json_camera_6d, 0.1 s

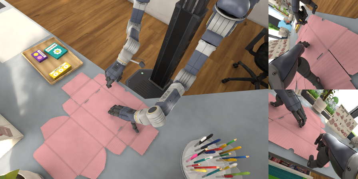R -114 -28 909, -21 60 77, -61 54 -58, 28, tips 16 18 106, 16 77 107, 6 44 74, -10 40 66, -21 39 60. L -52 165 838, -32 65 69, 74 63 -25, 96, tips 15 37 105, 20 -130 107, 4 -130 108, -13 -131 105, -30 -124 84. Base. Camera 1554, 11 -51 -86
{"right": {"position": [-0.114, -0.028, 0.909], "rotation": [0.765, 0.594, -0.248, -0.607, 0.539, -0.584], "gripper": 0.028, "thumb": [0.016, 0.018, 0.106], "index": [0.016, 0.077, 0.107], "middle": [0.006, 0.044, 0.074], "ring": [-0.010, 0.040, 0.066], "little": [-0.021, 0.039, 0.060]}, "left": {"position": [-0.052, 0.165, 0.838], "rotation": [0.595, -0.428, 0.680, 0.737, 0.629, -0.249], "gripper": 0.096, "thumb": [0.015, 0.037, 0.105], "index": [0.020, -0.130, 0.107], "middle": [0.004, -0.130, 0.108], "ring": [-0.013, -0.131, 0.105], "little": [-0.030, -0.124, 0.084]}, "base": [0.000, 0.000, 0.000]}

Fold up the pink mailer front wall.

{"right": {"position": [-0.117, -0.030, 0.899], "rotation": [0.766, 0.593, -0.248, -0.607, 0.540, -0.583], "gripper": 0.029, "thumb": [0.016, 0.017, 0.106], "index": [0.016, 0.077, 0.107], "middle": [0.006, 0.044, 0.075], "ring": [-0.010, 0.040, 0.066], "little": [-0.021, 0.039, 0.060]}, "left": {"position": [-0.051, 0.168, 0.846], "rotation": [0.607, -0.424, 0.672, 0.731, 0.629, -0.263], "gripper": 0.096, "thumb": [0.016, 0.036, 0.105], "index": [0.026, -0.125, 0.111], "middle": [0.004, -0.130, 0.108], "ring": [-0.013, -0.131, 0.105], "little": [-0.031, -0.124, 0.084]}, "base": [0.000, 0.000, 0.000]}
